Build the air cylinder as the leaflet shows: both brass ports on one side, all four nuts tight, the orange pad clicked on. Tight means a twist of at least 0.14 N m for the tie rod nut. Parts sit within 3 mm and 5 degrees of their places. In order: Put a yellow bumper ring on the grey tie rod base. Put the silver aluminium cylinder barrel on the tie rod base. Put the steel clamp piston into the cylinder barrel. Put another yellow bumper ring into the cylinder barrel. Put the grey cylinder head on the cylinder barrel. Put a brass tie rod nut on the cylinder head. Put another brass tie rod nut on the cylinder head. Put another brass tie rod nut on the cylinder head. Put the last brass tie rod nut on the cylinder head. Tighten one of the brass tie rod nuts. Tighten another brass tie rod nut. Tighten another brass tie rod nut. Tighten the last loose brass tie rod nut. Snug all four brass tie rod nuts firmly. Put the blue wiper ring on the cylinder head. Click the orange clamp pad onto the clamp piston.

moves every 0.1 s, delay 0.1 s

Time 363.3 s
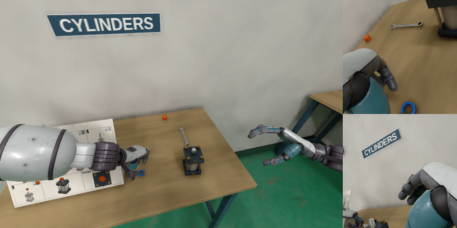C538 R589614342410543493470452583088t521504653i530612655m506612654e675549235 L466655346500600499458499409027t524475633i525409636m508446593e357549289

L500522500m500500501e503514503
L500515500m500500501e502510502
L500507500e500505500
L500502500501500499500e500501499
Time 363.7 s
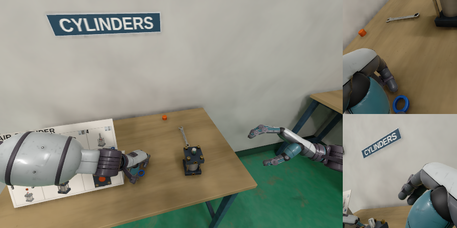C538 R589614342410543493470452583088t521504653i530612655m506612654e675549235 L466663346499600499458499409025t524473633i525410635m508446593e359554290

L500500500e500500499
hold
Lt500498500i500502500
Lt500495500i501506500
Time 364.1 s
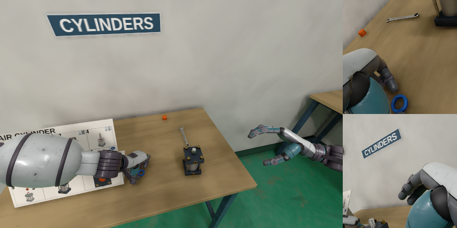C538 R589614342410543493470452583088t521504653i530612655m506612654e675549235 L466664347500600500458500409025t524473633i525410635m508446593e359554290

Lt500491500i501509500
Lt500489500i501510500
Li501505500
Lt500499500i500501500
